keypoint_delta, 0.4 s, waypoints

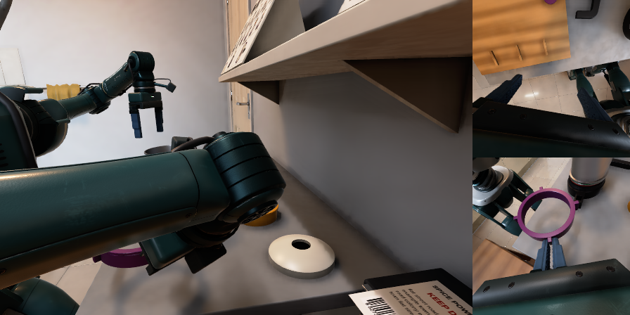R -105 214 326, -51 68 53, 71 -2 71, 7. L -282 119 858, 0 100 0, -27 0 -96, 110. Base. Camera 286, -1 25 97, 100 4 0

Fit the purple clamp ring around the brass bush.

R455424497535480553532480534 L500500500500498500500500500 B499500500
